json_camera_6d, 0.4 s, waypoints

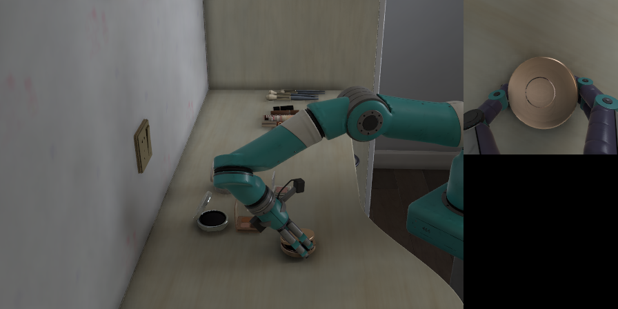R 137 178 1228, 59 64 50, 37 34 -87, 60, tips 0 -39 122, 10 32 123, -10 40 123. Camera 750, -4 -89 -46
{"arm": {"position": [0.137, 0.178, 1.228], "rotation": [0.721, -0.692, 0.036, 0.368, 0.338, -0.866], "gripper": 0.060, "thumb": [0.000, -0.039, 0.122], "index": [0.010, 0.032, 0.123], "middle": [-0.010, 0.040, 0.123]}}

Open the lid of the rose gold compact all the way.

{"arm": {"position": [0.136, 0.174, 1.226], "rotation": [0.719, -0.694, 0.036, 0.368, 0.337, -0.867], "gripper": 0.083, "thumb": [0.000, -0.053, 0.122], "index": [0.010, 0.049, 0.123], "middle": [-0.010, 0.053, 0.123]}}
